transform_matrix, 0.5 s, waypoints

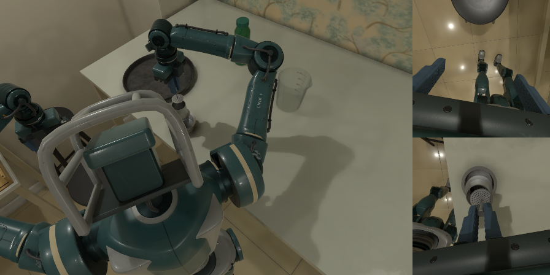R 431 -187 207, 0 0 -100, 55 -83 1, 11. L 419 229 182, 0 0 -100, 0 -100 0, 110. Base. Camera -226 -48 812, 56 -19 -81, -43 -90 -8
right matrix: 0.833 0.554 0.005 0.431 0.554 -0.833 -0.004 -0.187 0.002 0.006 -1.000 0.207; gripper: 0.011
left matrix: 1.000 0.002 0.000 0.419 0.002 -1.000 -0.003 0.229 0.000 0.003 -1.000 0.182; gripper: 0.110
base: 0.000 0.000 0.000

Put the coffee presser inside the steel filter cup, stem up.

right matrix: 0.833 0.553 -0.002 0.425 0.553 -0.833 0.000 -0.181 -0.002 -0.001 -1.000 0.189; gripper: 0.007
left matrix: 1.000 0.001 0.000 0.419 0.001 -1.000 0.000 0.229 0.000 0.000 -1.000 0.182
